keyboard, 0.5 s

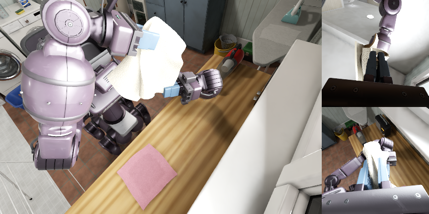R -48 215 345, 74 54 40, 47 0 -88, 12. L -24 397 334, -92 -20 -35, 37 -6 -93, 3. Camera 820, -9 82 56, 99 11 0

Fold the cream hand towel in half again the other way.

R> d1 f15 w2 e1 l1 x3 L> d18 r5 w16 i3 q2 l4
